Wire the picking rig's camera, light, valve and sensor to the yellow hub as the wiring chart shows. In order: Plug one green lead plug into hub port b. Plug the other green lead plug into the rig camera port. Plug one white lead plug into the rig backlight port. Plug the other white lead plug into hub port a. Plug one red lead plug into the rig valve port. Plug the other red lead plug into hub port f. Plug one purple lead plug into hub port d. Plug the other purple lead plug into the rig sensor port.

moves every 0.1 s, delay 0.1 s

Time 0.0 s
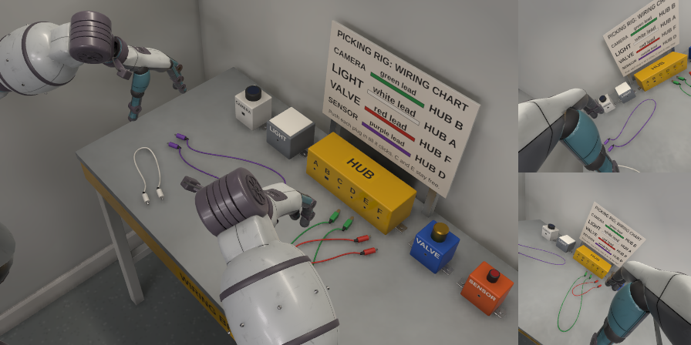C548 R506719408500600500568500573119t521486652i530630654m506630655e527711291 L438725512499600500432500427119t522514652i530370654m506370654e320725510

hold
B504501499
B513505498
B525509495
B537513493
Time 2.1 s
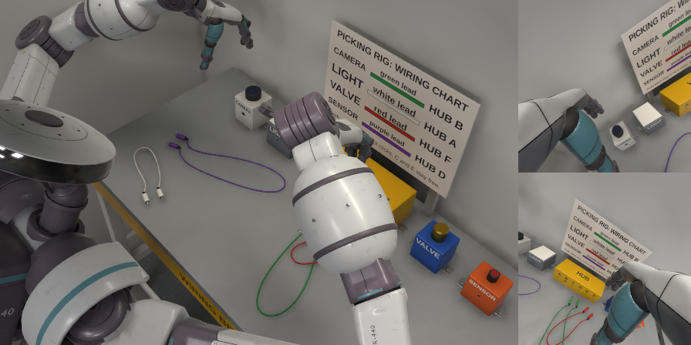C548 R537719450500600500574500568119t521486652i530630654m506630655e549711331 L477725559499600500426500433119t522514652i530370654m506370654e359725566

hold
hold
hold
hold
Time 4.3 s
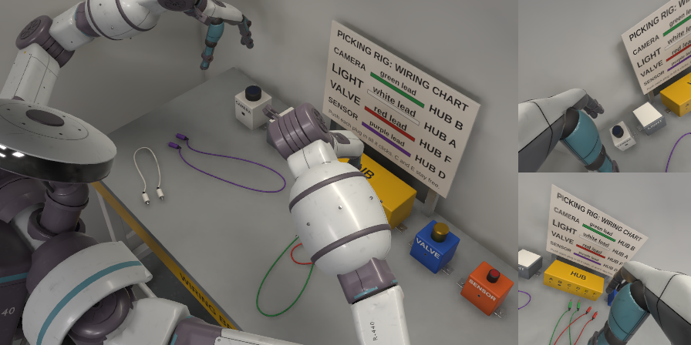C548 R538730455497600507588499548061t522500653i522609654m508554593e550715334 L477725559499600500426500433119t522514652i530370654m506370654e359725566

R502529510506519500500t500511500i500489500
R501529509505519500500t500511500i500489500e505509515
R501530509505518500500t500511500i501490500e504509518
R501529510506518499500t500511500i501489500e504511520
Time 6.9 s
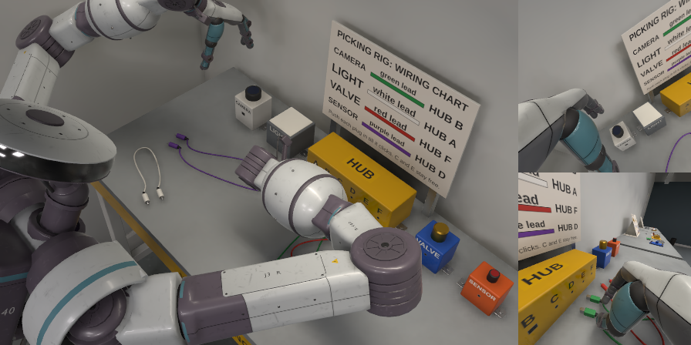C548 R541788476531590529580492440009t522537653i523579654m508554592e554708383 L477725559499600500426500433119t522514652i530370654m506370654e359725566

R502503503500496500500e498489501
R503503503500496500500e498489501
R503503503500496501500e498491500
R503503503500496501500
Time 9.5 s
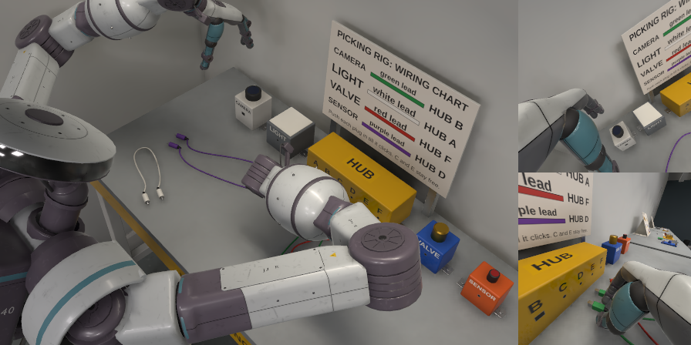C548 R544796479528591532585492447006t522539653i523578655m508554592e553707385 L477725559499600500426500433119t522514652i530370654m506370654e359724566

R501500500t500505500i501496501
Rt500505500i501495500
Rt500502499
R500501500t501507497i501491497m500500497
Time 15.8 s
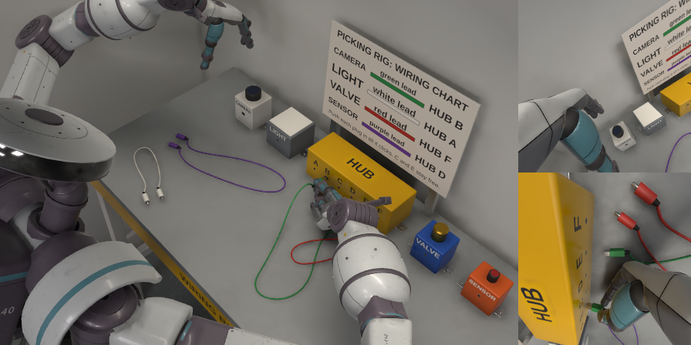C548 R537789498468508595492599489000t521545653i524572655m509556579e551736338 L477725559499600500426500433119t522514652i530370654m506370654e359724566

R502500502t505515496
R503500502
R504500503
R504501504
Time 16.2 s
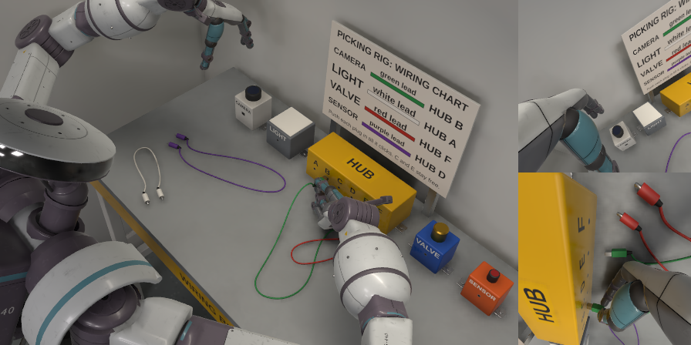C548 R537789499468508594492599489000t521545653i524573655m509556579e551736339 L477725559499600500426500433119t522514652i530370654m506370654e359724566

R499500501
hold
hold
hold
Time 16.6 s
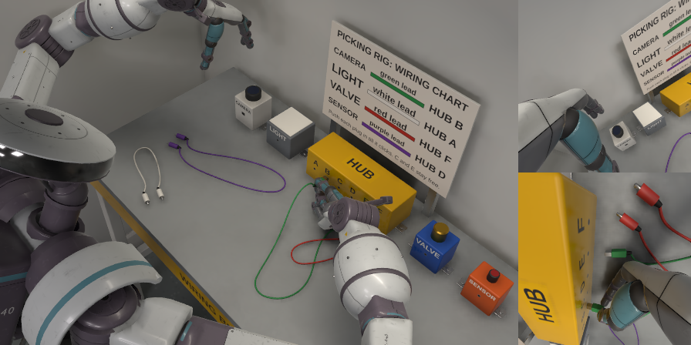C548 R537789499468508595492599490000t522545653i524573655m509556579e551736339 L477725559499600500426500433119t522514652i530370654m506370654e359724566

hold
hold
hold
hold
hold
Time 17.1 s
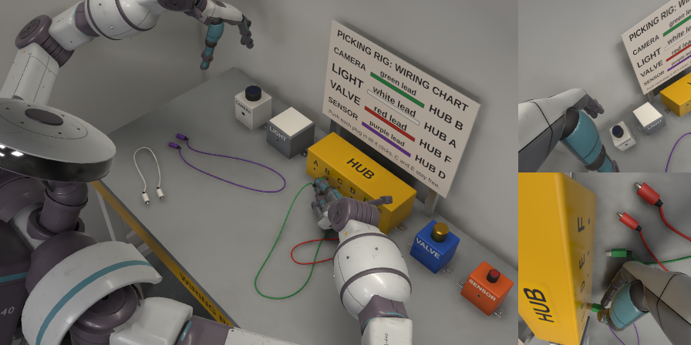C548 R537789499468508595492599489000t521545653i524573655m509556579e551736339 L477725559499600500426500433119t522514652i530370654m506370654e359724566

hold
R501501501
R501503500
R501503499
R502502499
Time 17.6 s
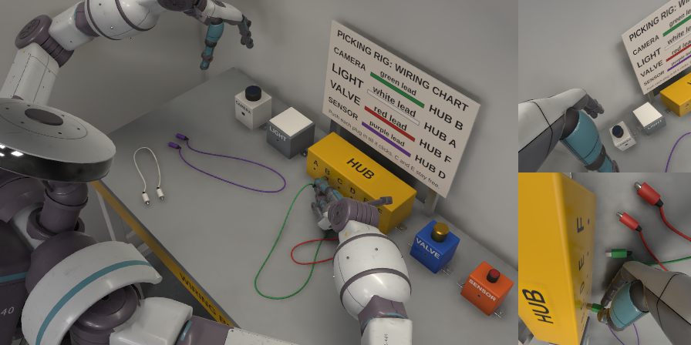C548 R537789499468508595492599490000t522545653i524573655m509556579e551736339 L477725559499600500426500433119t522514652i530370654m506370654e359724566

R503499499
R502498498
R501498499
R500498501
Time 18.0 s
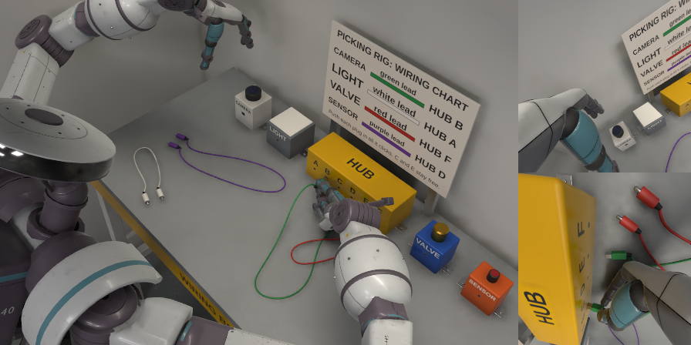C548 R538789498468508595492599490000t522545653i524573655m509556579e551736338 L477725559499600500426500433119t522514652i530370654m506370654e359724566

R499497502
R499498502
R499499502
R499500502
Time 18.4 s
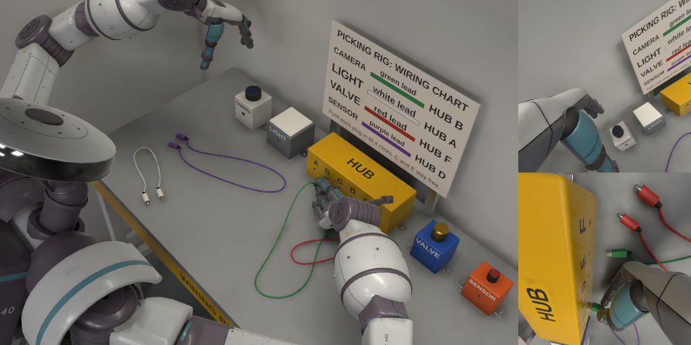C548 R538788499468508595492599489000t522545653i524573655m509556579e551736338 L477725559499600500426500433119t522514652i530370654m506370654e359724566

R498501502
R499502502
R501502501
R501501500
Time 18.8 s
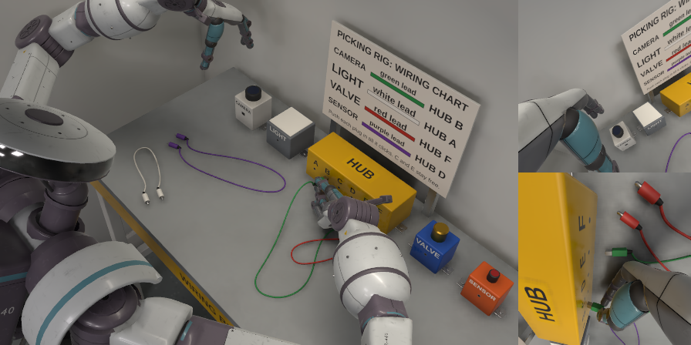C548 R537789499468508595492599490000t522545653i524573655m509556579e551736339 L477725559499600500426500433119t522514652i530370654m506370654e359724566

hold
hold
hold
R502500501
R502500502
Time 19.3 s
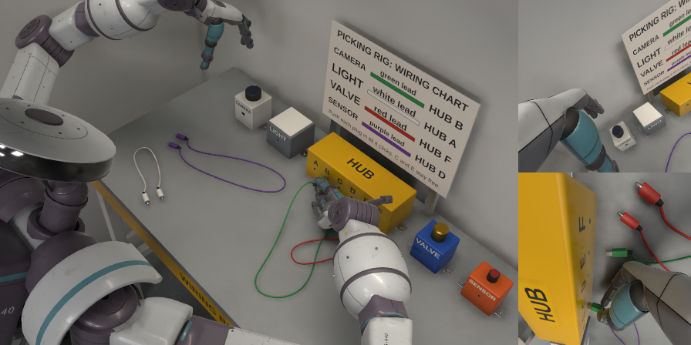C548 R537789499468508595492599490000t522545653i524573655m509556579e551736339 L477725559499600500426500433119t522514652i530370654m506370654e359724566

R502500502
R502501503
R503501503
R503500504
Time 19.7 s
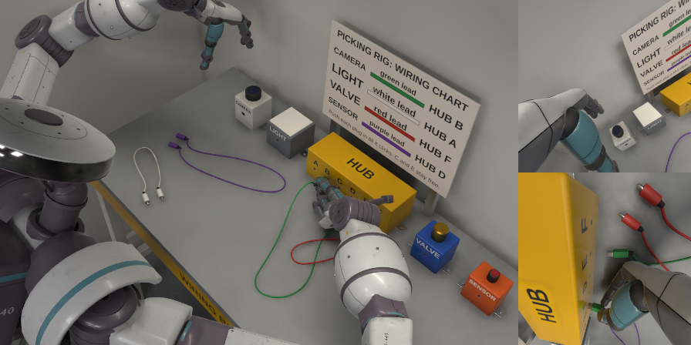C548 R538789499468508595493599489000t521545653i524573655m509556579e551736339 L477725559499600500426500433119t522514652i530370654m506370654e359724566

R500500501
hold
hold
R499500500t505515495i502487496
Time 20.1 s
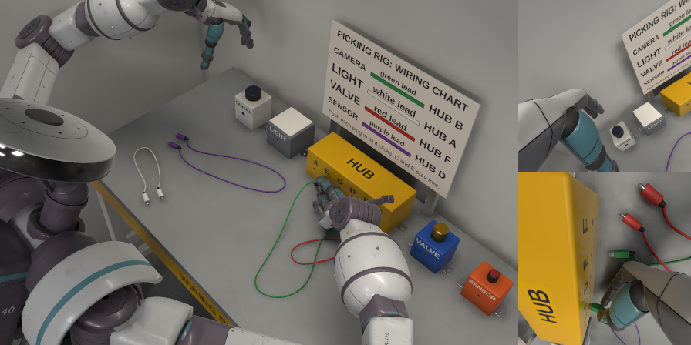C548 R538789500468508595492599490000t522545653i524573655m509556579e551736339 L477725559499600500426500433119t522514652i530370654m506370654e359724566

hold
hold
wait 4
R501501501
hold
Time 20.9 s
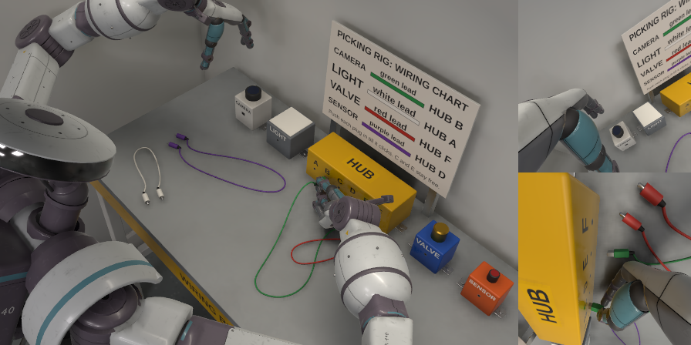C548 R538789500468508595493599490000t522545653i524573655m509556579e551736339 L477725559499600500426500433119t522514652i530370654m506370654e359724566

R502501501
R502501501
R502500500
hold
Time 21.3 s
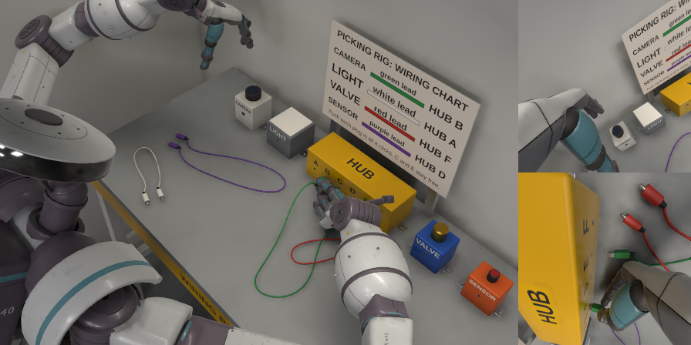C548 R538789500468508595493599490000t522545653i524573655m509556579e551737339 L477725559499600500426500433119t522514652i530370654m506370654e359724566

R502499501
hold
R501498502
R500498502
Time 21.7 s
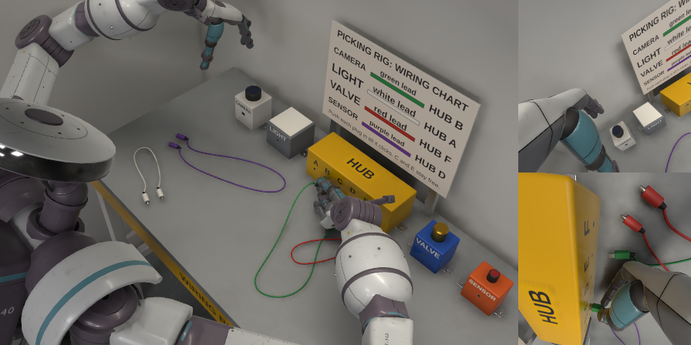C548 R539789499468508594493599489000t522546653i524573655m509556579e551737339 L477725559499600500426500433119t522514652i530370654m506370654e359724566

R500499503
hold
R500500503
hold
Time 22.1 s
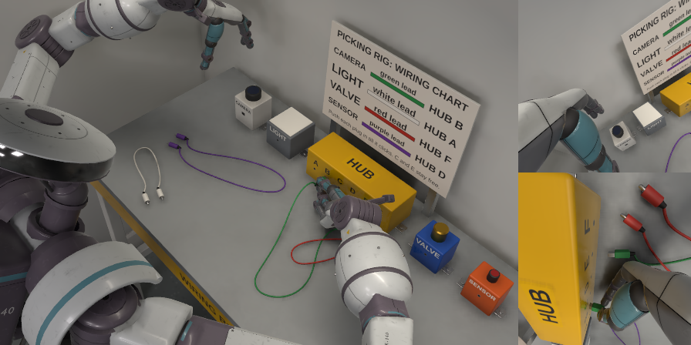C548 R539789500468508594493599489000t522546653i524573655m509556579e551736339 L477725559499600500426500433119t522514652i530370654m506370654e359724566

hold
R501500502
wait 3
R502500503
R503500504
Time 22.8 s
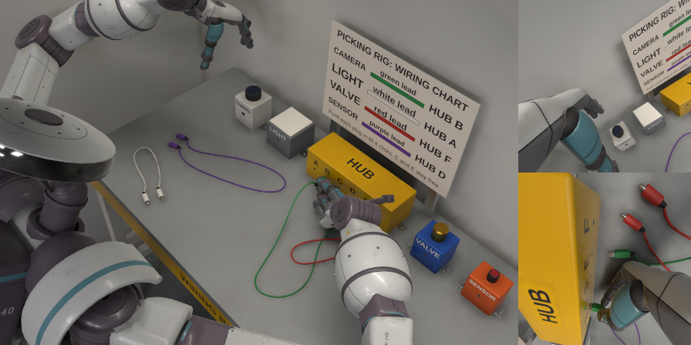C548 R538789500468508595493599489000t522546653i524573655m509556579e551737340 L477725559499600500426500433119t522514652i530370654m506370654e359724566

hold
R500500500
hold
hold
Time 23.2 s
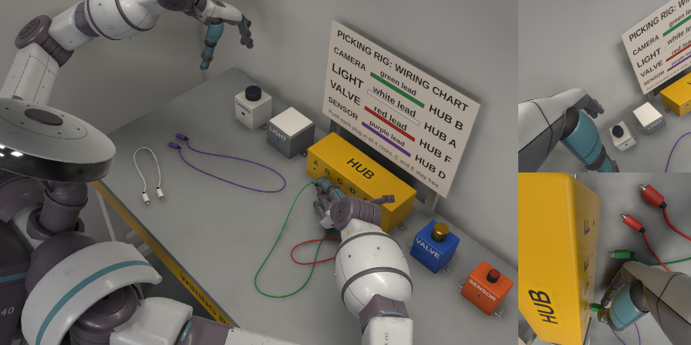C548 R539789500468508595493599489000t522546653i524573655m509556579e551737339 L477725559499600500426500433119t522514652i530370654m506370654e359724566

hold
hold
hold
R500499502
hold
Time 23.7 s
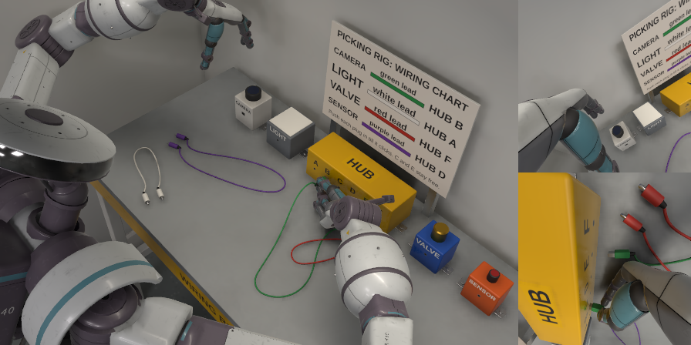C548 R539789500468508595493599489000t522546653i524573655m509556579e551737339 L477725559499600500426500433119t522514652i530370654m506370654e359724566

hold
R500500500
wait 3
Rt504512496i502488496
Rt502505499i501495499
Rt500499500i500501500
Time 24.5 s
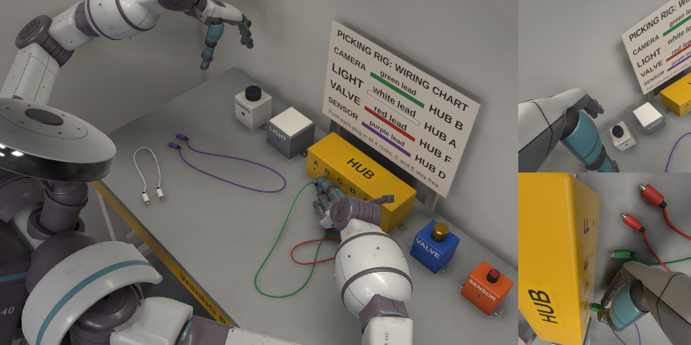C548 R538789500468508595493599489000t522545653i524573655m509556579e551737339 L477725559499600500426500433119t522514652i530370654m506370654e359724566

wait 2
Rt501499500i500501500
Rt500498500i499502500
Rt500494500i499504500m500500502
Ri499504499m500498505
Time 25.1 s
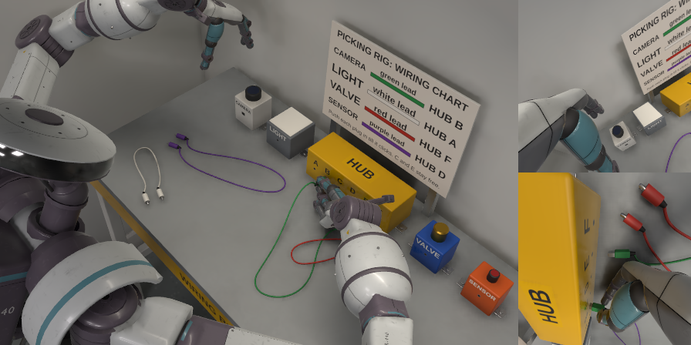C548 R539789500468508595492599489002t522543653i524576655m509556579e551737339 L477725559499600500426500433119t522514652i530370654m506370654e359724566

Ri500502500m500499509
Ri500499500m500500506
R498500500499501501500i500499500m500500503
R495500500497502503500m500500503
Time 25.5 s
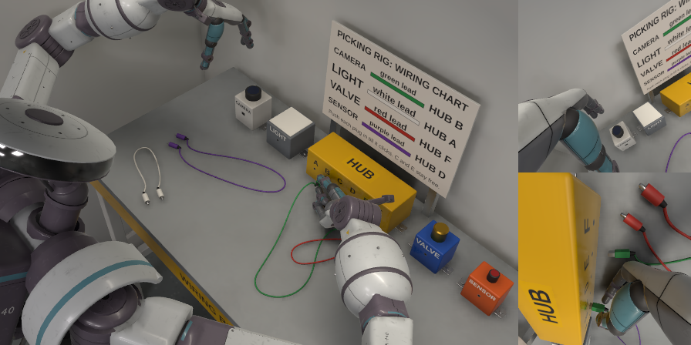C548 R538789500468508595492599490008t521538653i523580655m509554586e551737339 L477725559499600500426500433119t522514652i530370654m506370654e359724566

R493500500497502504500
R494500500497501503500m500500503
R497500499498501502500m500500503
R499500500
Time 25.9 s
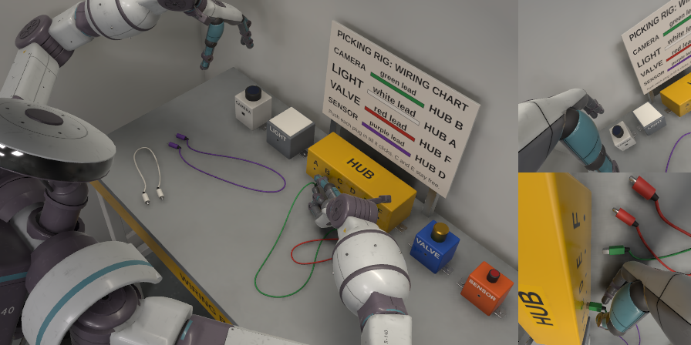C548 R536789500470510595488598486008t522538653i523579655m509554590e552736340 L477725559499600500426500433119t522514652i530370654m506370654e359724566

Rm500500502
hold
Rt500501500i500499500
Rt500504500i501496500
Ri501495500
Rt500504500i501495500
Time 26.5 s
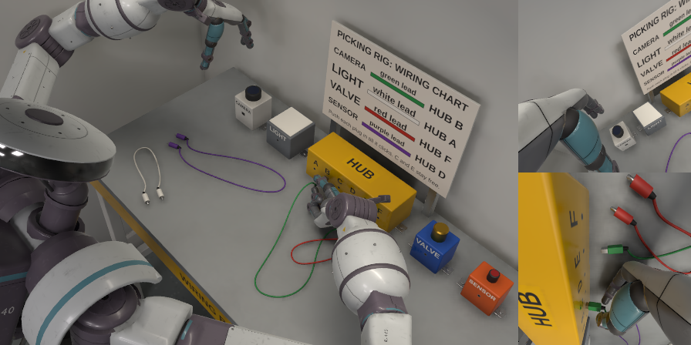C548 R536789500471510595487598485006t522539653i524577655m509554593e552736340 L477725559499600500426500433119t522514652i530370654m506370654e359724566

Rt500504500i500495500
Rt500504500i500495500
Rt500504500i499500500
Rt500505500i500501500
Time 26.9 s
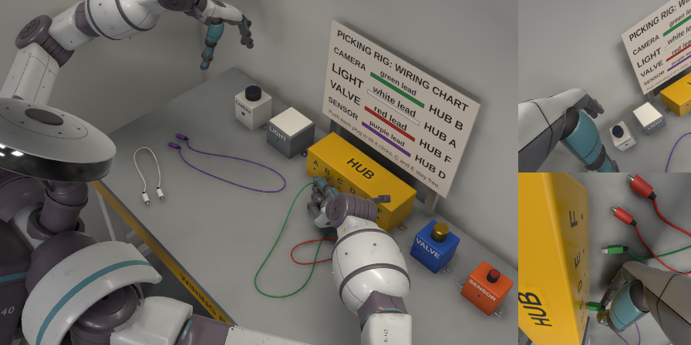C548 R536789500471510595487598485000t522543653i524572655m509554593e552736340 L477725559499600500426500433119t522514652i530370654m506370654e359724566

Rt500506500
Rt500506500
Rt500507499
Rt500504499i500496499
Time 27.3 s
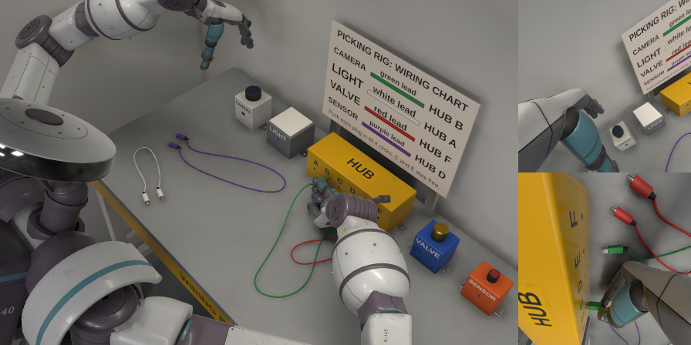C548 R536789500471510595487598485000t521547654i524575656m509554593e552736340 L477725559499600500426500433119t522514652i530370654m506370654e359724566

Rt502512496i502486496m500500499
Rt503523491i504475491m500500496
Rt504532486i506467486
R501499500500499500500t505531486m500500496
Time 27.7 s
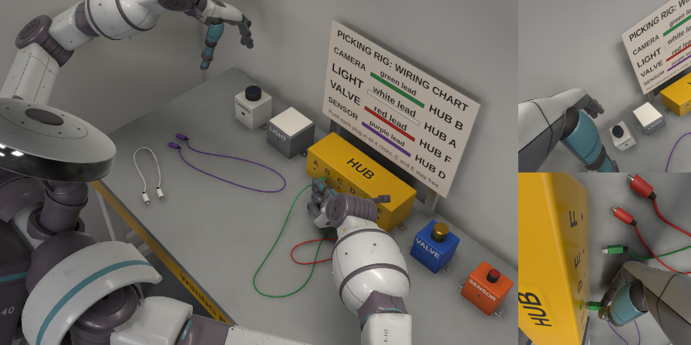C548 R536789500471510595487598485000t520550654i524574656m509554592e552736340 L477725559499600500426500433119t522514652i530370654m506370654e359724566

R502499501m500500496
R503500502m500500496
R504500504500500500500m500500496
R505499504m500500496
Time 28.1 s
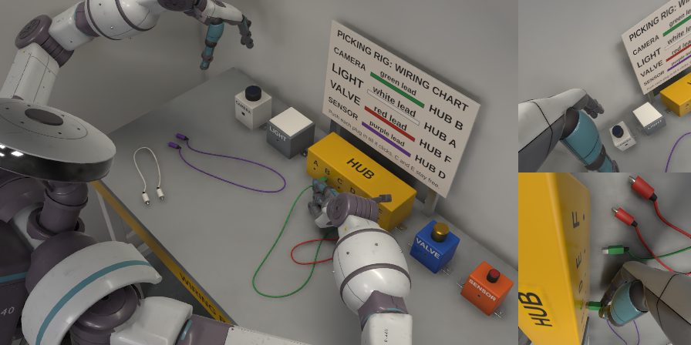C548 R536789500470511595487598485000t520551653i525572655m509554586e552736341 L477725559499600500426500433119t522514652i530370654m506370654e359724566

R505499505m500500496
R506499505
R507499506m500501497
R508499506
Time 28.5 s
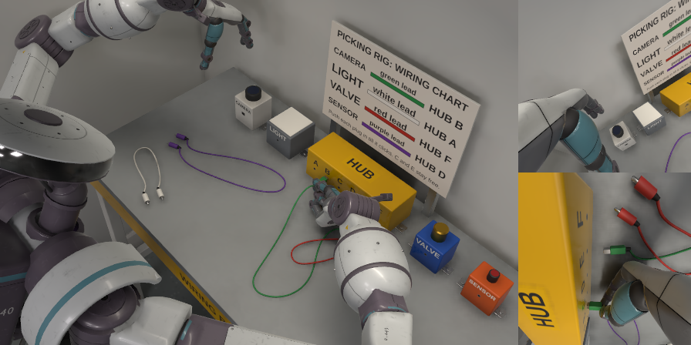C548 R537789500469511595486598484000t519552653i524573656m509554581e552736342 L477725559499600500426500433119t522514652i530370654m506370654e359724566

R507500506
R507500506
R508499507
R510499508
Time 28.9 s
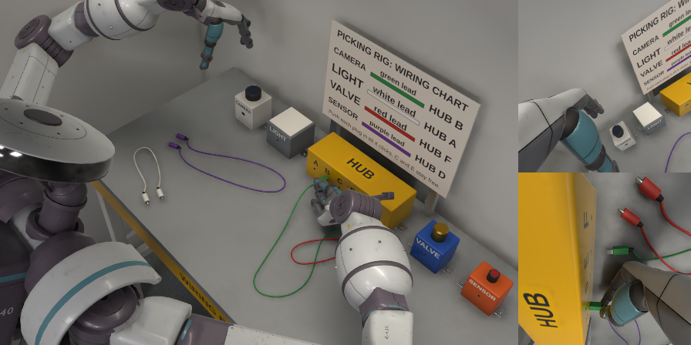C548 R538789501469511594486598484000t518552652i524573655m509555579e552737343 L477725559499600500426500433119t522514652i530370654m506370654e359724566

R510499509
R509499508
R502501501501501500500
hold
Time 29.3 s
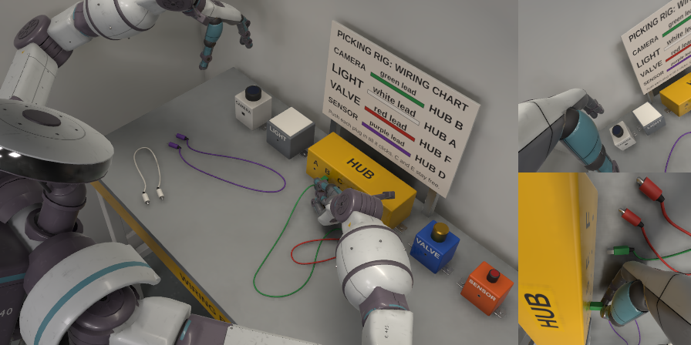C548 R538789501469512594486598483000t518553652i524574656m509555579e552737343 L476724559499600501426500433119t522514652i530370654m506370654e359724566

R502501503500500499500
hold
hold
hold
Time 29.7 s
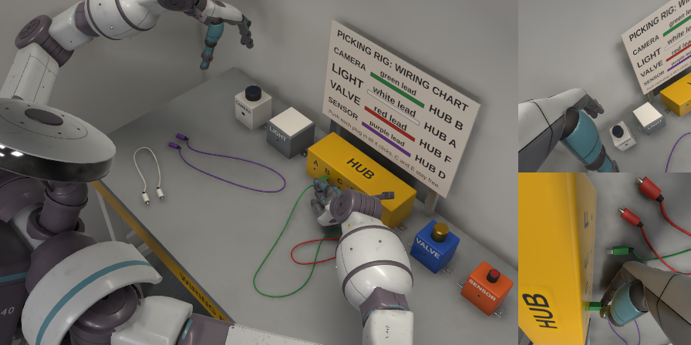C548 R537789501469512594486598483000t518553652i524573656m509555579e552737343 L477725559499600500426500433119t522514652i530370654m506370654e359724566

R503499502502501499500
hold
hold
R502499501t506528488
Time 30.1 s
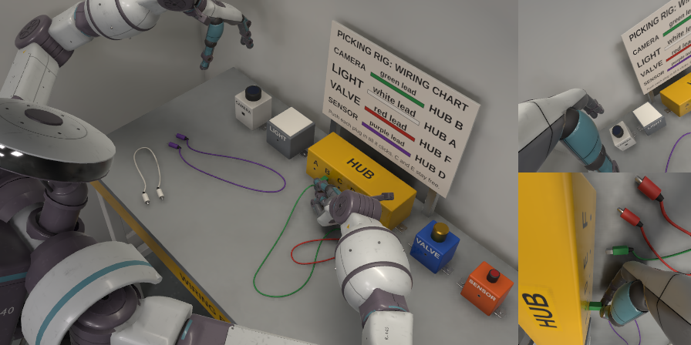C548 R537789501469511595487598484000t519553652i524573656m509555579e552737342 L477725559499600500426500433119t522514652i530370654m506370654e359724566

Rt505518492i504477490m500500502
R501499501t503499498i500493496m500500505
R502498499t503486501i499505499m500497510
R506495490t502485501i498507500m500499506
R507490481t501486501i499507501m500500503
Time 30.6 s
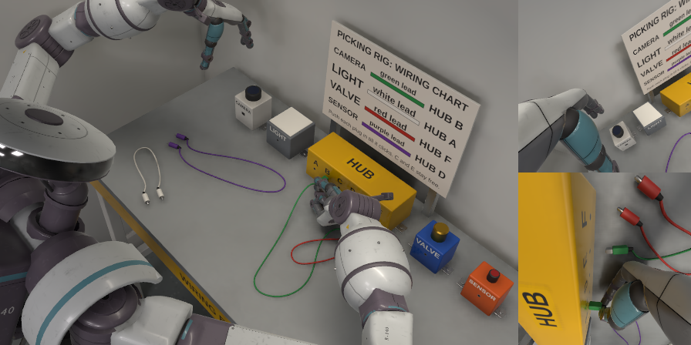C548 R537789501470511595487598485000t521547652i524574654m509554585e552737342 L477725559499600500426500433119t522514652i530370654m506370654e359724566

R500476478498499499500t500495500m500500503
R491464480496498497500i500501500m500499504
R487467485488495492500i500499500m500500503e502472500
R487478489481492486500t500501500m500501502e506469516
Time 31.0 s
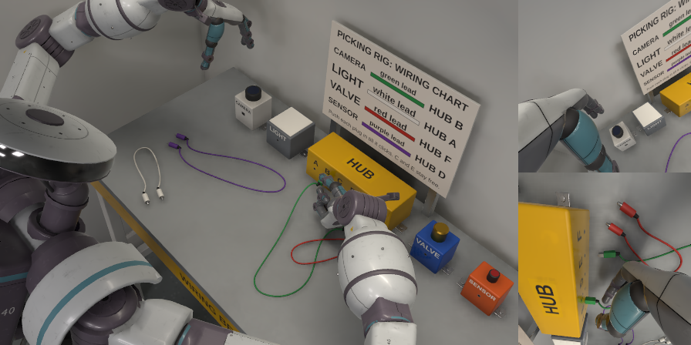C548 R538780492469514594489598482011t522535653i523581655m509553590e550732334 L477725559499600500426500433119t522514652i530370654m506370654e359724566

R492487490478490482500m500501502e507469526
R498493488477490480500e507471527
R503497487478491479500e506473530
R506500488479491478500e505476530
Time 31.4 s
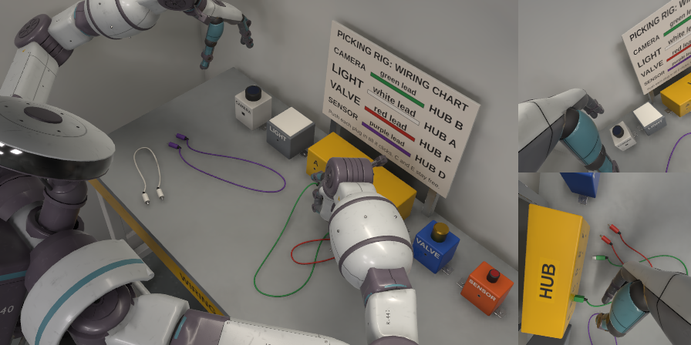C548 R534774487465543584512590459010t522536653i523580655m509554593e553719341 L477725560499600500426500433119t522514652i530370654m506370654e359724566

R509500490480490477500e504475532
R510505491481491476500e503479532
R510505492483491475500e501480533
R509506492484491475500e500481532
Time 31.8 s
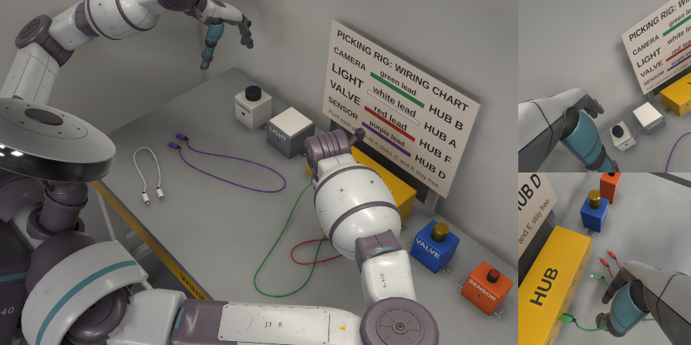C548 R538776480474574562545566440010t522536653i523580655m509554593e554710353 L477725559499600500426500433119t522514652i530370654m506370654e359724566

R509508491485491474500
R509508492486491473500
R507509492488492474500
R506510493491493476500
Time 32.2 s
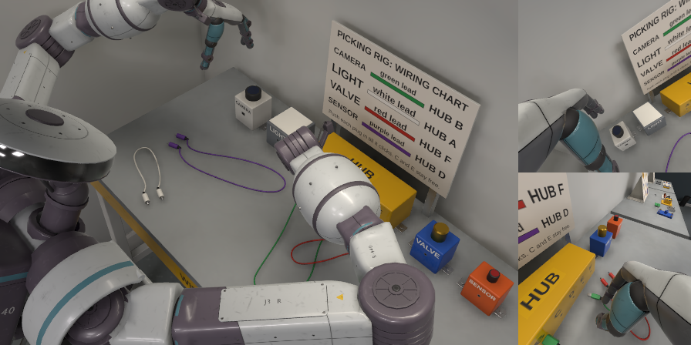C548 R544780475502592540574526438010t522536653i523580655m509554593e554704364 L477725559499600500426500433119t522514652i530370654m506370654e359724566

R506512493493494479500
R507514492494495483500e500497514
R508515492497497490500
R507514493
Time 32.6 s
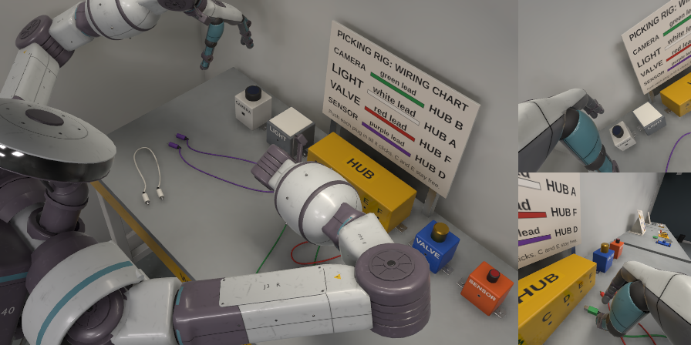C548 R548785472526591532583495444010t522536653i523580655m509554593e554703372 L477725559499600500426500433119t522514652i530370654m506370654e359724566

R505510495
hold
hold
hold
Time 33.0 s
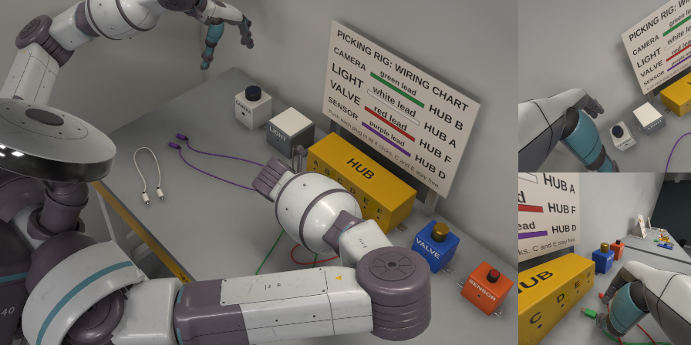C548 R551788470529590531583493445010t522536653i523580655m509554593e554704371 L477725559499600500426500433119t522514652i530370654m506370654e359724566

hold
hold
hold
R501502501
R501504503
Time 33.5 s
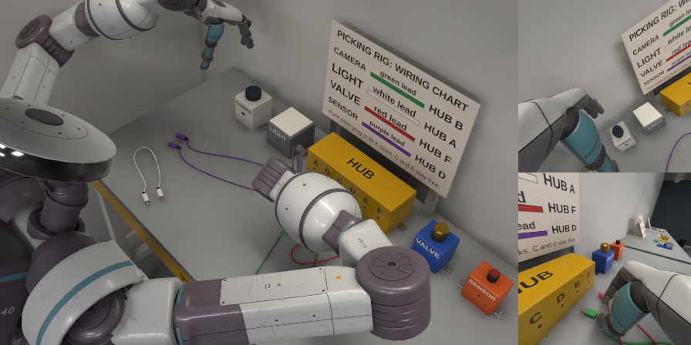C548 R551788470529590531583492445010t522536653i523580655m509554593e554704371 L477725559499600500426500433119t522514652i530370654m506370654e359724566

R501504503499499500500
R502504503
R502504503
R502504503
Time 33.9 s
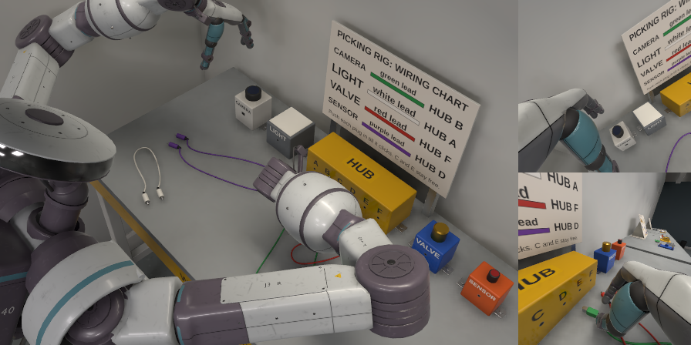C548 R551790471529591531584492446010t522536653i523580655m509554593e554705372 L477725559499600500426500433119t522514652i530370654m506370654e359724566

R502504503
R501505503
R501505503
R502505503
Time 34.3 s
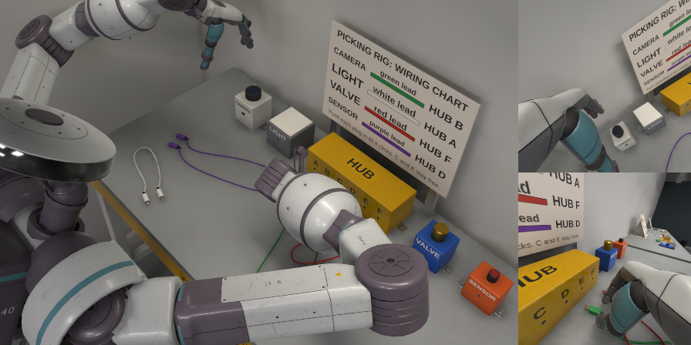C548 R552792472529591531584492446010t522536653i523580655m509554593e554706373 L477725559499600500426500433119t522514652i530370654m506370654e359724566

R501505502
R501505501
R501505501
R501505501
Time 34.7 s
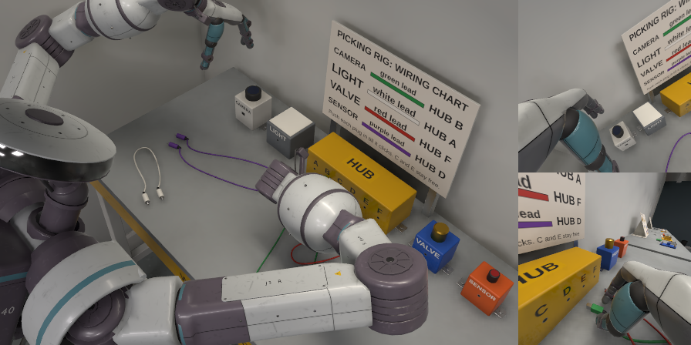C548 R552794473529591531584492446010t522536653i523580655m509554593e554707375 L477725559499600500426500433119t522514652i530370654m506370654e359724566

R500506500
R500506500
R500500500
hold
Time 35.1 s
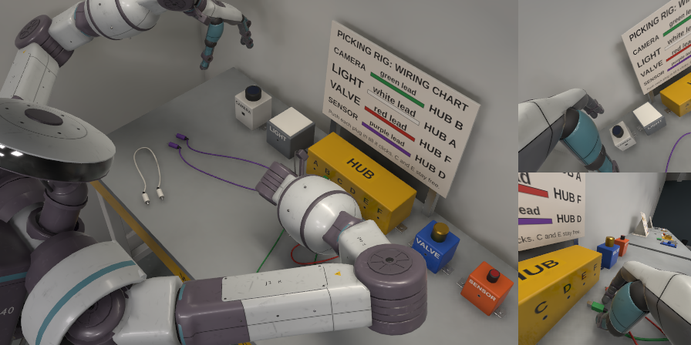C548 R552796473528591531584492446009t522538653i523580655m509554593e554708375 L477725559499600500426500433119t522514652i530370654m506370654e359724566

hold
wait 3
Ri500498500
Rt500503501i501495500
Ri501494500
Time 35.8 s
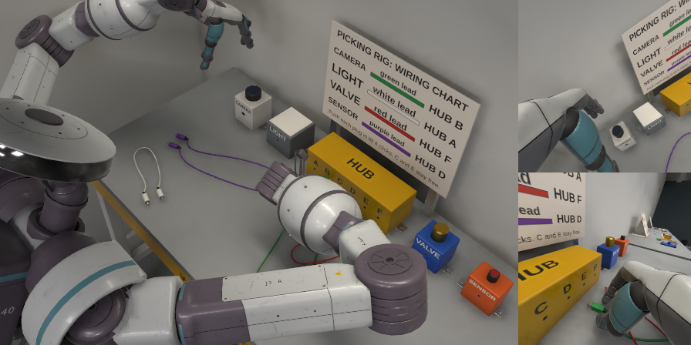C548 R552796473529591531584492446009t522537653i523579655m509554593e554708375 L477725559499600500426500433119t522514652i530370654m506370654e359724566

Rt500505500i501494500
Rt499506500i500494500
Rt499506500i500494500
Rt499502499i500497499
